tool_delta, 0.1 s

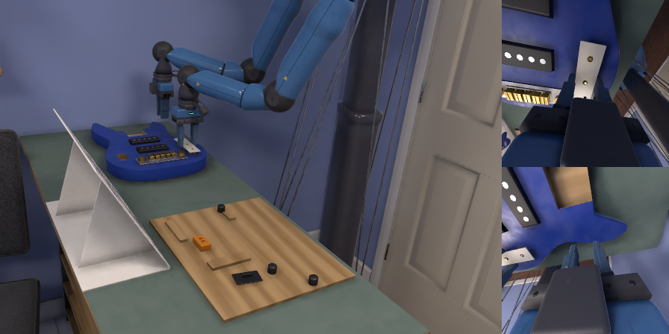R -284 543 1701, 0 100 0, -47 0 88, 29. L -173 580 1524, 0 100 -1, 86 1 51, 37. Base. Camera 652, 3 40 92, 100 -7 0

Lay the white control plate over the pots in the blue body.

R500500500 L500500502500500500486 B500500500
